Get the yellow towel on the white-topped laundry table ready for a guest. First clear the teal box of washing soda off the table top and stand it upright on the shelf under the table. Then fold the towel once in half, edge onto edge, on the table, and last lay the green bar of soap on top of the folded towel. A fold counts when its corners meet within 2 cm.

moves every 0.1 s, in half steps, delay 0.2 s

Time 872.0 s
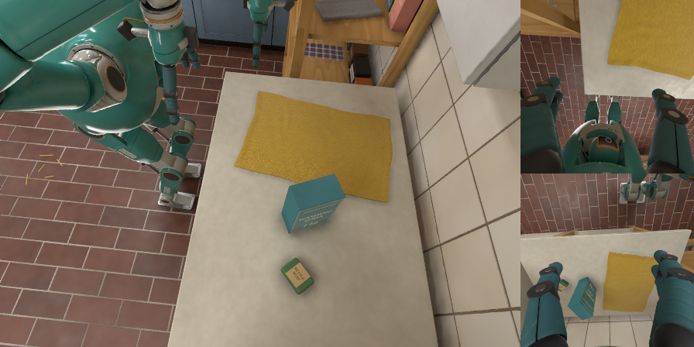C562 R467611357500600500510500599126t500425646i512574647m488574647e404575324 L505639429500600500490500401126t500575645i512426647m488426647e498595502

hold
R503500500
R511504497503496497500
R526510495504490493500
R544516491507484487500e526528472
R560522487510478482500e534542461
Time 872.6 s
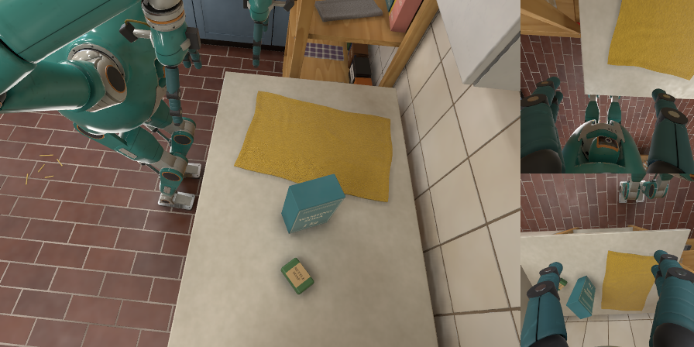C562 R470612357503600502507498600126t500425646i512574647m488574647e405576323 L505639429500600500490500401126t500575645i512426647m488426647e498595502

R574528481513476476500e535552455
R582530476516474471500e535562452
R588532470517474466500e532576450
R591534459516478462500e528588451
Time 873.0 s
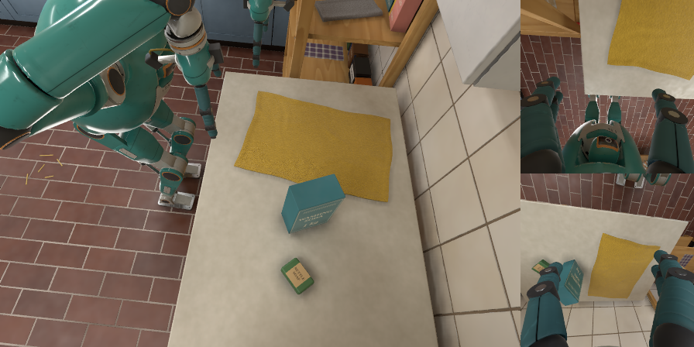C562 R484616354516598511490490599126t500425646i512574647m488574647e411583316 L505639429500600500490500401126t500575645i512426647m488426647e498595502

R588536447513482459500e519596454
R583536436510486456500e509602458
R575536425508492456500e499602465
R561538416505500459500e490596473
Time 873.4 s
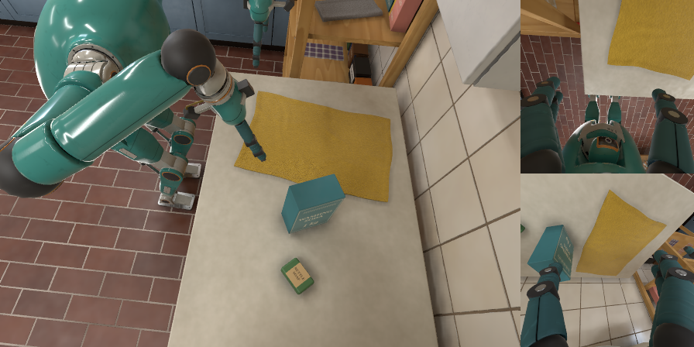C562 R506625342543586527469486594126t500425646i512574647m488574647e417606304 L505639429500600500490500401126t500575645i512426647m488426647e498595502

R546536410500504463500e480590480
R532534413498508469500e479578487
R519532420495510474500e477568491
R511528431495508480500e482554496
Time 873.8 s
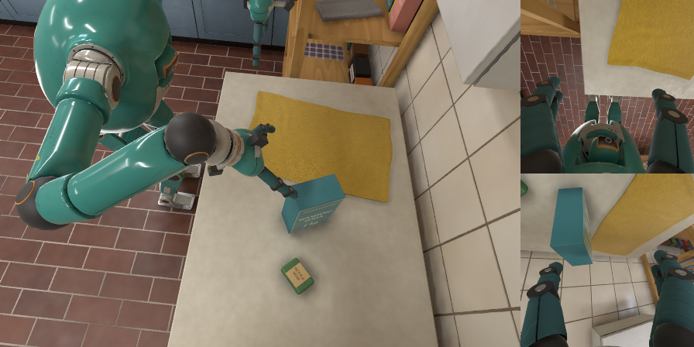C562 R516632326563573528466492594126t500425646i512574647m488574647e415621300 L505639429500600500490500401126t500575645i512426647m488426647e498596502

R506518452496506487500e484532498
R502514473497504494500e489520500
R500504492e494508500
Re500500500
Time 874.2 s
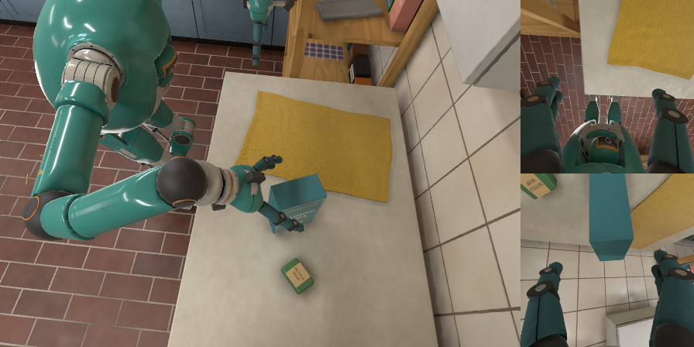C562 R519637313573565523471499596126t500425646i512574647m488574647e410633299 L505639429500600500490500401126t500575645i512426647m488426647e498595502

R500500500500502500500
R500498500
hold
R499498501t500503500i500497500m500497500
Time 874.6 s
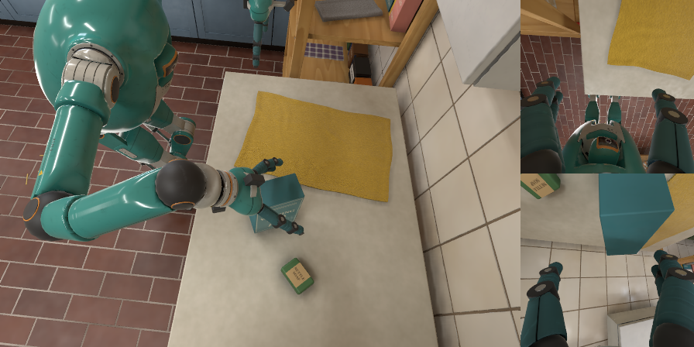C562 R519637312573564522471500596126t500425646i512574647m488574647e410634299 L505639429500600500490500401126t500575645i512426647m488426647e498595502

R486488497t500512500i500489500m500489500
R469482494i500488500m500488500
R455498502500498500500t500510499i500489499m500489499
R450522515t500501500i500500501m500500501
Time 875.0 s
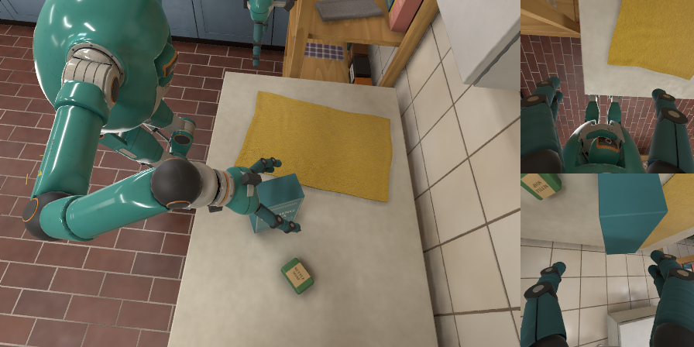C562 R515635312573564522472500596112t500435646i512564647m488564647e408636299 L505639429500600500490500401126t500575645i512426647m488426647e498595502

R471542522t500510502i500493501m500493501
R500552523t500499500i500498500m500498500
R527550522t500501499i500498499m500498499
R544546519t500500499i500500499m500500499
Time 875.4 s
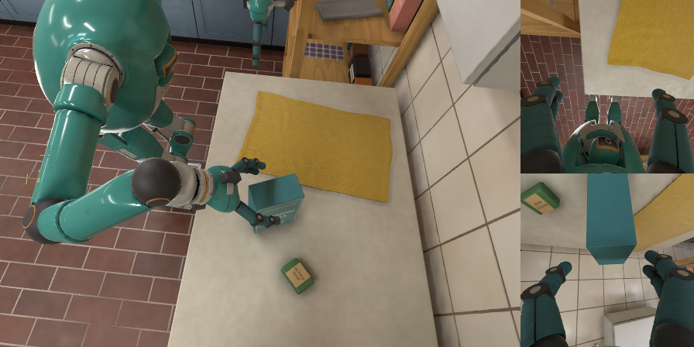C562 R509641315573564522471500596100t500441647i512559648m488559648e404643299 L505639429500600500490500401126t500575645i512426647m488426647e498595502

R542536512t500515501i500489501m500489501
R531528509t500502500i500499500m500499500
R517516506t500497499i500502499m500502499
hold
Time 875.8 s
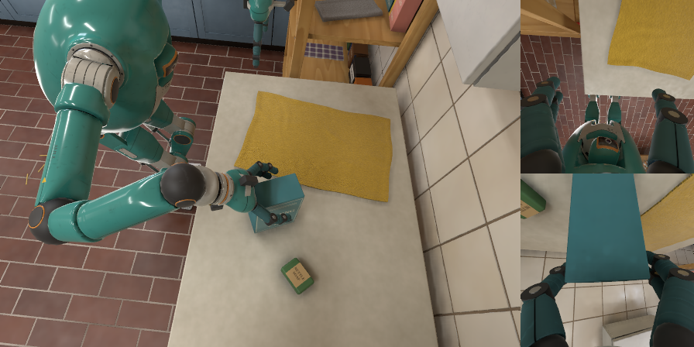C562 R517650319573564523470500596089t500447647i512553647m488553647e406644299 L505639429500600500490500401126t500575645i512426647m488426647e498595502

hold
hold
R483484494i500501500m500501500
R463468488
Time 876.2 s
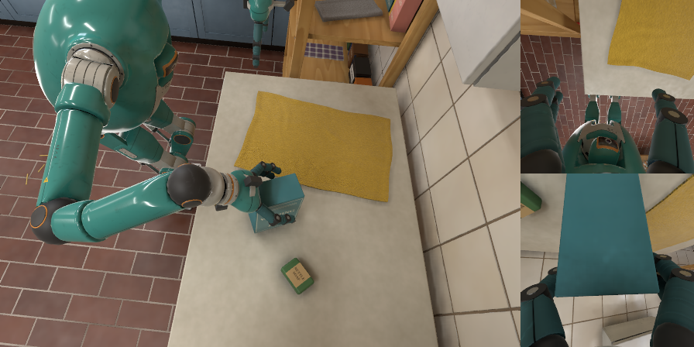C562 R518651319573564523470500596099t500441645i512557646m488557646e407643299 L505639429500600500490500401126t500575645i512426647m488426647e498595502

R448456484
R441450482
R438448482
R439450484
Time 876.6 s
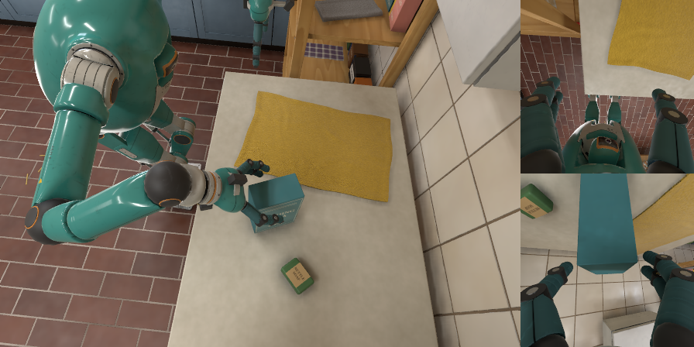C562 R510644316573564523471500596100t500441645i512558646m488558646e404645300 L505639429500600500490500401126t500575645i512426647m488426647e498595502

R446464491500510500500
R456484501500522500500
R467502509499530501500
R476514515500534503500
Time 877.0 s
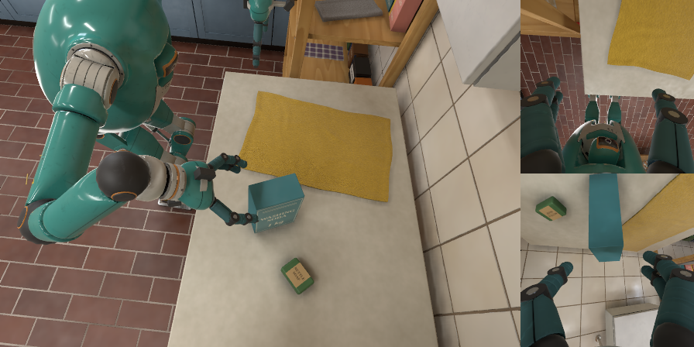C562 R496635314575564517479500598100t500441645i512558646m488558646e397648300 L505639429500600500490500401126t500575645i512426647m488426647e498595502

R480518517501536501500
R484520515500534500500
R494528514500532500500
R508534509500528500500
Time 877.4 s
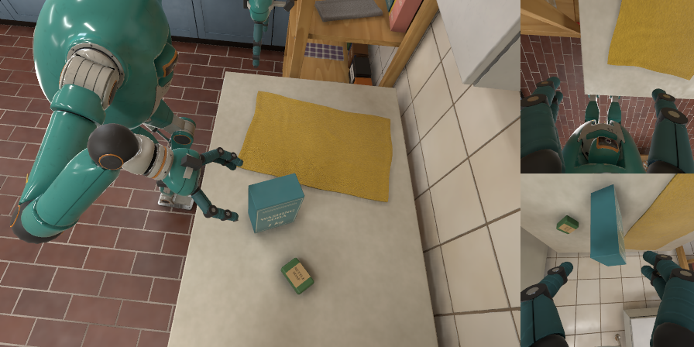C562 R492638317577564499501500600100t500441645i512558646m488558646e393649301 L505639429500600500490500401126t500575645i512426647m488426647e498595502

R531542500500516500500
R550546494
R550540491
R538530493
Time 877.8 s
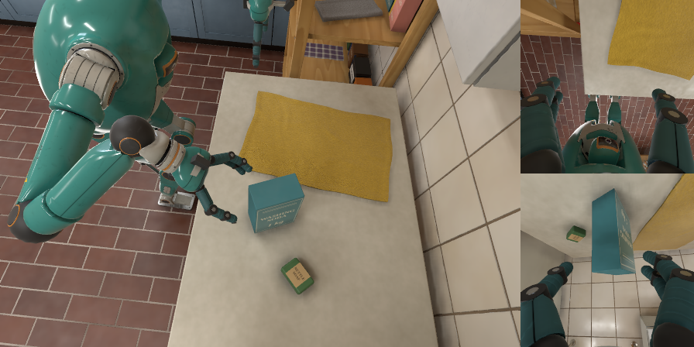C562 R498647317575564487518500598100t500441645i512558646m488558646e394648301 L505639429500600500490500401126t500575645i512426647m488426647e498595502

R520516497
hold
hold
hold
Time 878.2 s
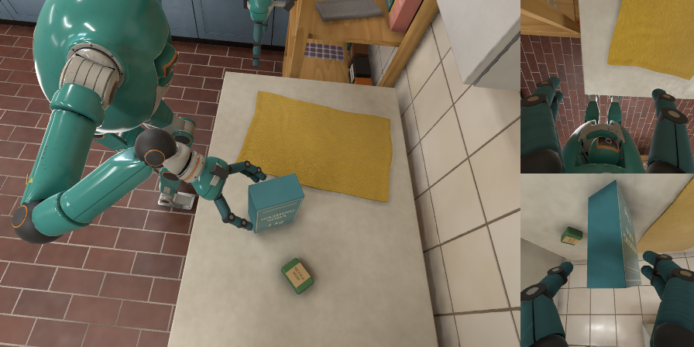C562 R503651316575564487517500598100t500441645i512558646m488558646e396647301 L505639429500600500490500401126t500575645i512426647m488426647e498595502

R504500499500490500500
R508500500500478500500
R513500502500470500500e497502500
R514500500500468500500e499498499
R514500500500468500500
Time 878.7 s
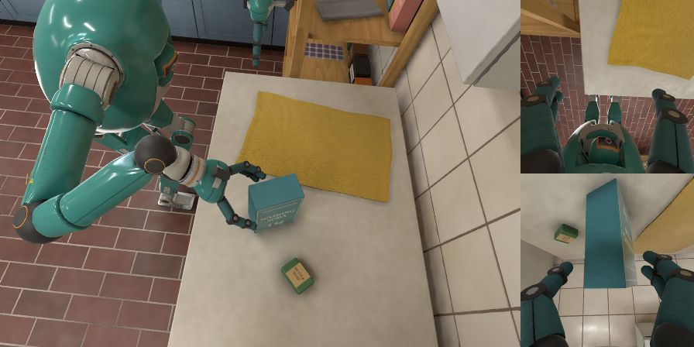C562 R504651317576564495507500600100t500441645i512558646m488558646e396648301 L505639429500600500490500401126t500575645i512426647m488426647e498595502

R517498503500468500500
R530500507500470500500
R539500512500474500500
R539500512500480500500
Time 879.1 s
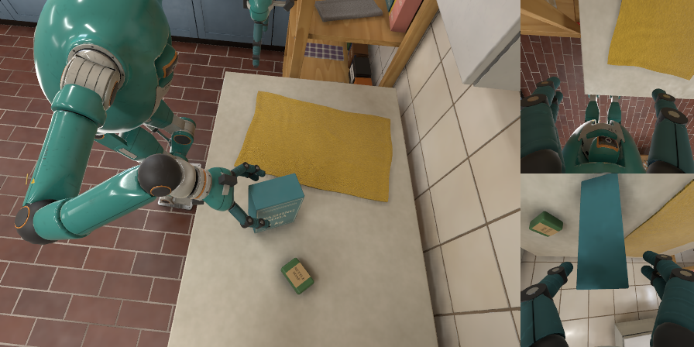C562 R508651317575564513483500598100t500441645i512558646m488558646e397648300 L505639429500600500490500401126t500575645i512426647m488426647e498595502

R535498510500486500500
R520498506
hold
R500502500
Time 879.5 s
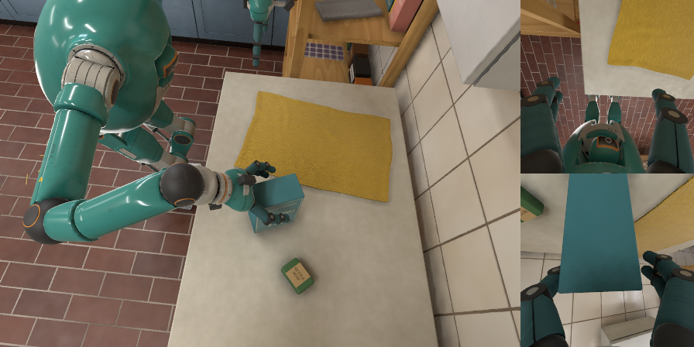C562 R516651320573565523469500595100t500441645i512558646m488558646e404643299 L505639429500600500490500401126t500575645i512426647m488426647e498595502

hold
R500500500t500505500i500495500m500495500
Rt500506500i500494500m500494500
Ri500494500m500494500
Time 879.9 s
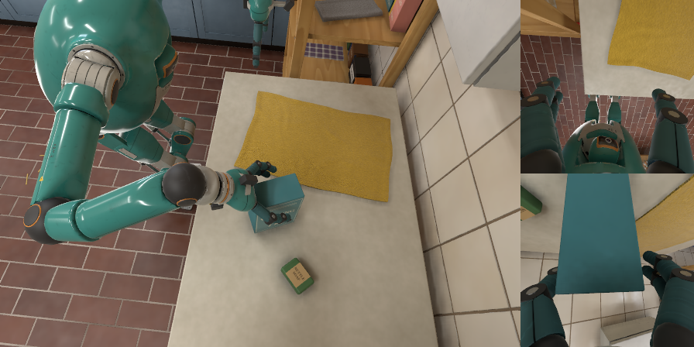C562 R516651320573565523470500595100t500441645i512558646m488558646e405642299 L505639429500600500490500401126t500575645i512426647m488426647e498595502

Ri500494500m500494500
Ri500494500m500494500
Rt500502500i500494500m500494500
Rt500503500i500494500m500494500
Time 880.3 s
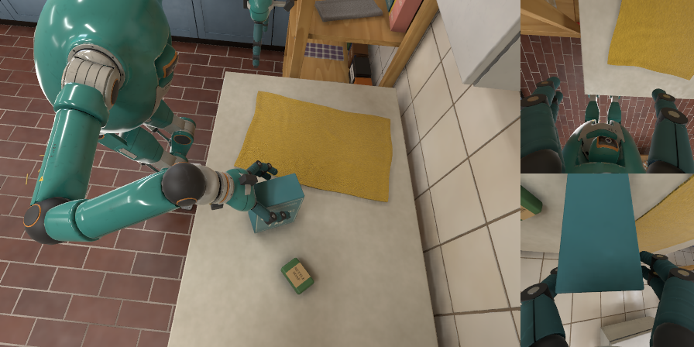C562 R516651320573565523470500595087t500446645i512550646m488550646e405642299 L505639429500600500490500401126t500575645i512426647m488426647e498596502

Rt500504500i500494500m500494500
Rt500504500i500494500m500494500
Rt500504500i500495500m500495500
Rt500504500i500495500m500495500
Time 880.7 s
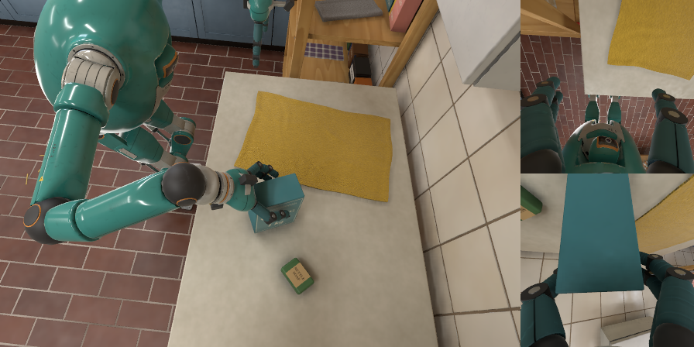C562 R516651320573565523470500595077t500450645i512543646m488543646e405642299 L505639429500600500490500401126t500575645i512426647m488426647e498596502

Rt500504500i500495500m500495500
Rt500504500i500495500m500495500
Rt500505500i500495500m500495500
Rt500505500i500495500m500495500
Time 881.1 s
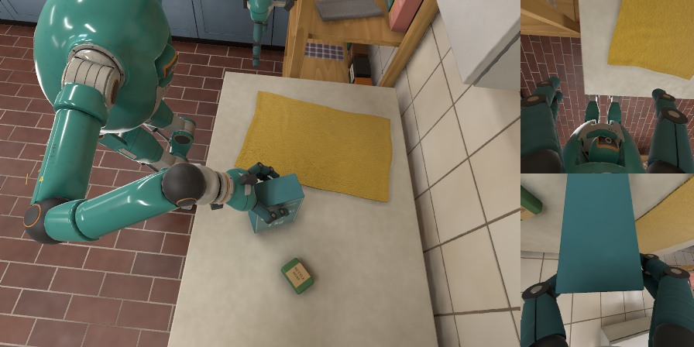C562 R516651320573565523470500595066t500454645i512538646m488538646e405642299 L505639429500600500490500401126t500575645i512426647m488426647e498595502

Rt500505500i500495500m500495500
Rt500500501i500495500m500495500
Rt500501500i500500501m500499500
Rt500513499i500492499m500492499
Rt500526494i500484496m500484496
R500498500t500533491i500477493m500477494
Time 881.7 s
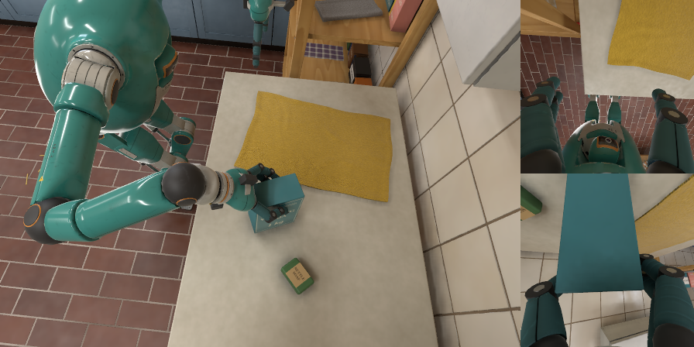C562 R516651320573565523470500595055t500459646i512532647m488532646e405642299 L505639429500600500490500401126t500575645i512426647m488426647e498595502

R499484501
R496468501501498499500t500532491i500475493m500475493
R489456497
R476456493
R465460490
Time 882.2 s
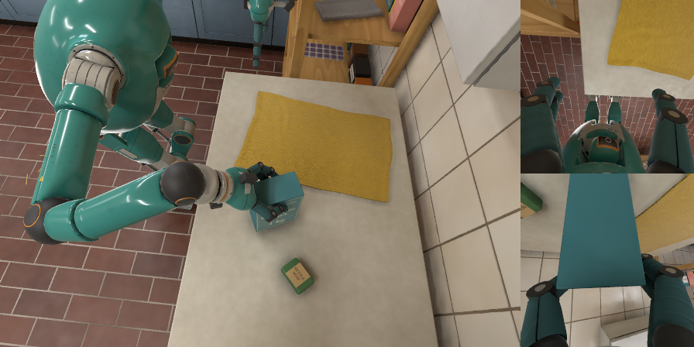C562 R515648320572565524469499595054t500461645i512532647m488532646e405641299 L505639428500600500490500401126t500575645i512426647m488426647e498596502

R465468490
R477482494
R492492500
hold
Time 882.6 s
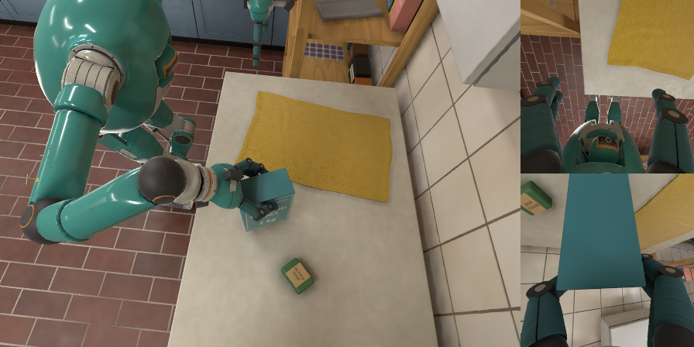C562 R509641317573564524469499595054t500461645i512532647m488532646e403643299 L505639429500600500490500401126t500575645i512426647m488426647e498595502

hold
hold
hold
R469494502
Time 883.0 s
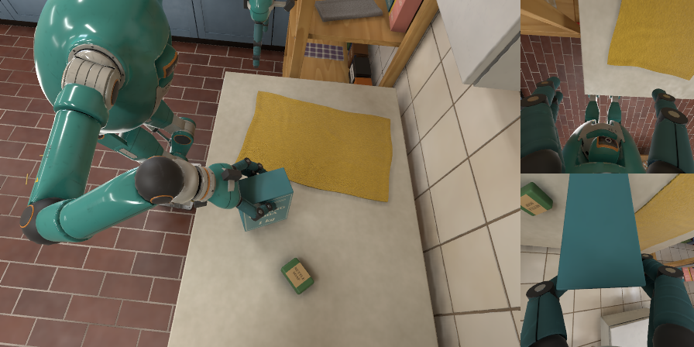C562 R509641318573564524469499595054t500461645i512532647m488532646e403643299 L505639429500600500490500401126t500575645i512426647m488426647e498595502

R438494508499498499500
R411496512499496499500
R399496511501496499500
R394496514501494499500
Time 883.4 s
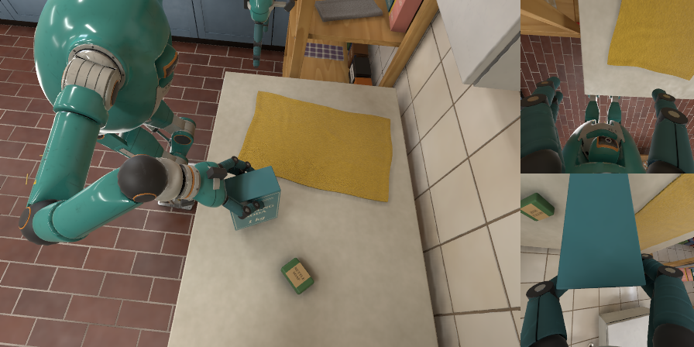C562 R497641319573563525468500595054t500461645i512532647m488532646e396650301 L505639429500600500490500401126t500575645i512426647m488426647e498596502

R394496514499494499500
R394496514500494500500
R394496514501494499500
R392496516501494499500
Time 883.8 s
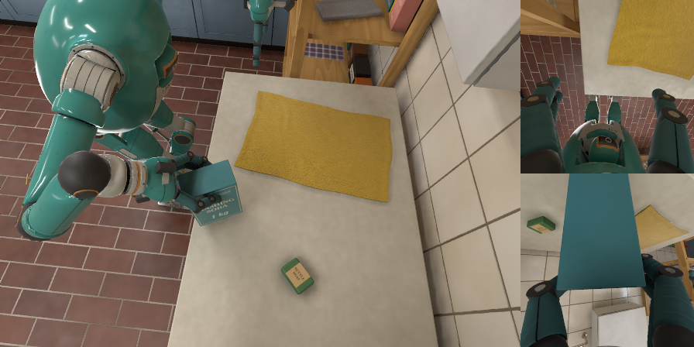C562 R477641321573562527465500594054t500461645i512532647m488532646e387659305 L505639429500600500490500401126t500575645i512426647m488426647e498596502

R392502516500494500500e427524540
R397516514500494500500e412520553
R402532514500492500500e404524568
R421556513501492499500e408528584
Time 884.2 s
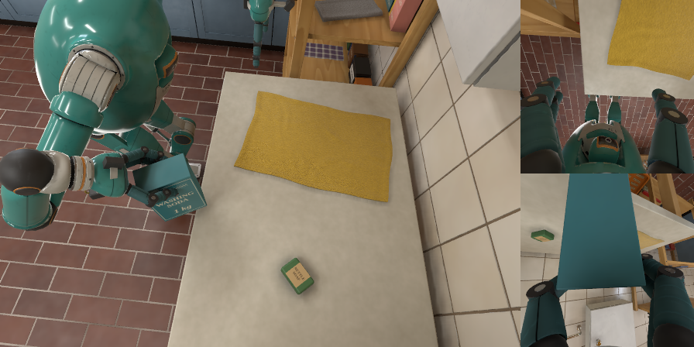C562 R452642325573561530461500592054t500461645i512532647m488532646e368669317 L505639429500600500490500401126t500575645i512426647m488426647e498595502

R442576509503494500500e425538590
R465592507501496501500e459548584
R484600504499496501500e468540579
R496602504500496500500e479538573
